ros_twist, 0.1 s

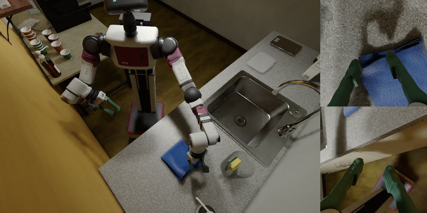R 401 -67 1076, 14 65 -75, 22 -76 -61, 38. L 622 377 977, 24 16 -96, 57 -82 0, 45. Camera 786 197 1791, -51 -3 -86, -7 100 1

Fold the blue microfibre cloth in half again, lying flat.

right_twist: {linear: {x: 0.000, y: 0.000, z: 0.000}, angular: {x: 0.00, y: 0.00, z: 0.00}}
right_gripper: {position: 0.038}
left_twist: {linear: {x: 0.019, y: -0.029, z: 0.071}, angular: {x: 0.00, y: 0.00, z: 0.00}}
left_gripper: {position: 0.045}
